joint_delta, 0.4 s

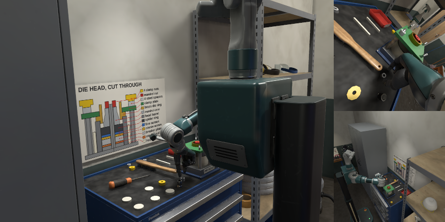R joints 85 43 -112 117 58 -103 155, 445 -200 43, 0 0 -100, 24 -97 0, 17, tips 15 24 125, 15 69 126, 6 44 74, -10 41 66, -21 39 60. Torso joints 847. Base. Camera -296 634 496, 69 -70 -16, -72 -70 -4

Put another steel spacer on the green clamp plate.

R474491492476476519502498t500502500i500498500m500500499l500500500 B500500500
